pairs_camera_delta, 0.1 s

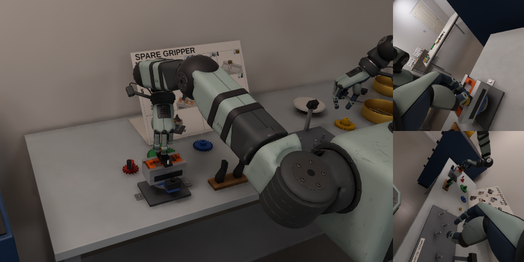R 433 -75 1172, -5 86 51, -100 -3 -6, 10, tips 12 23 104, 12 56 105, 5 37 62, -8 34 55. L -97 45 1044, -5 86 51, -18 -51 84, 2, tips 23 -37 101, 20 -49 105, 5 -54 105, -8 -35 50. Base. Camera 1520, 6 -86 -51

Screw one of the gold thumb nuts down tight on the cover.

R: position x=+1 y=+0 z=+1 thumb thumb_x=+0 thumb_y=+0 thumb_z=+0 index index_x=+0 index_y=+0 index_z=+0 middle middle_x=+0 middle_y=+0 middle_z=+0 ring ring_x=+0 ring_y=+0 ring_z=+0 | L: position x=+3 y=-1 z=+2 rotation rx=+0.7 ry=-11.2 rz=-6.6 grip=+28 thumb thumb_x=-10 thumb_y=+21 thumb_z=+4 index index_x=+0 index_y=-11 index_z=+1 middle middle_x=+0 middle_y=-5 middle_z=+1 ring ring_x=+0 ring_y=+1 ring_z=+5
